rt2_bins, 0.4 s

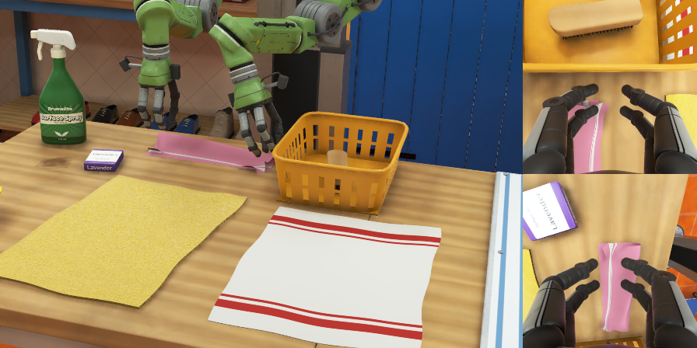R 524 -171 84, -7 0 -100, -100 1 7, 32, tips 18 -24 146, 18 24 147, -18 24 146, -18 -24 146. L 559 97 66, 15 40 -90, 99 -6 14, 32, tips 18 24 146, 18 -24 147, -18 -25 147, -18 24 147. Camera 2175 548 685, -89 -26 -38, -29 96 3

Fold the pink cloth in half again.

0 128 128 128 128 128 128 190 128 128 128 128 128 128 128 128 128 128 128 128 122 125 127 119 132 129 189 128 128 128 128 128 128 128 128 128 128 128 128
